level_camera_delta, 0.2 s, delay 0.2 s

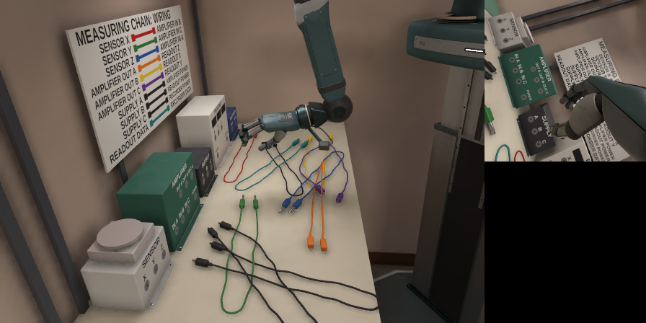R -4 396 913, -64 70 33, -77 -55 -32, 42, tips 15 18 124, 24 75 125, 6 76 125. Base. Camera 567, -4 44 90, 100 9 0

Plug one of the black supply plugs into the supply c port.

R513529605489526478491t500504500i500496500m500495500 B500500500
